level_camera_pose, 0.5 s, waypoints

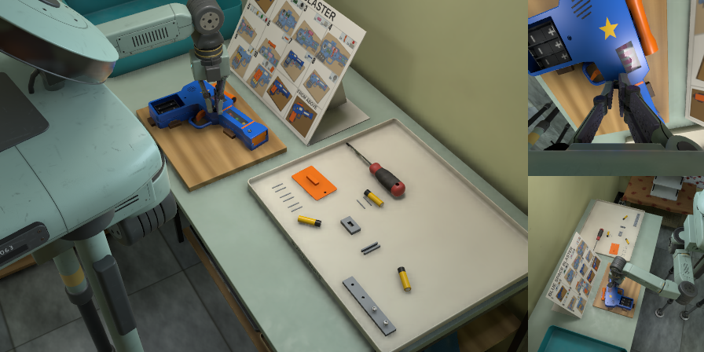R -144 927 1171, -1 100 0, 97 1 24, 8. Base. Camera 1004, -2 71 71, 100 3 0
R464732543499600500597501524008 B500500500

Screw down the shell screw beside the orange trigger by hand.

R462732544500600500560500420000
